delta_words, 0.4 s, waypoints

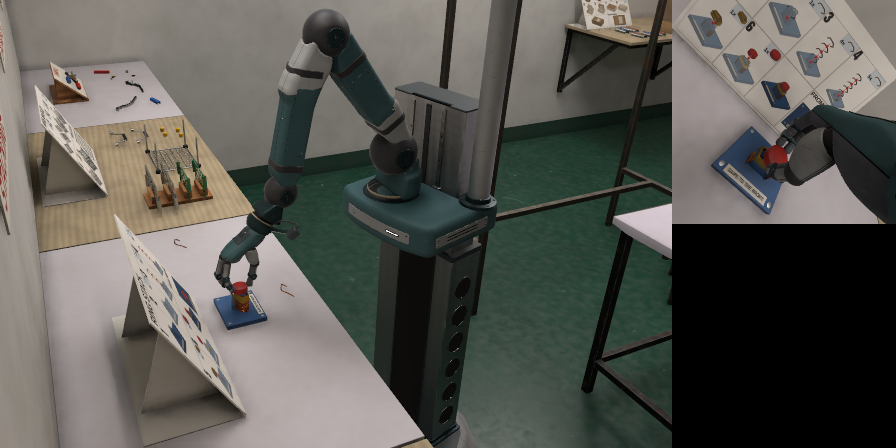R -208 836 1264, -1 100 2, -88 0 -47, 28, tips 15 24 125, 21 68 125, 3 67 126. Base. Camera 916, 1 47 88, 100 -2 0

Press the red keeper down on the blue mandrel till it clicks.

R up 1 tipaway 0 open 18t500489499i499512500m500513499 B500500500
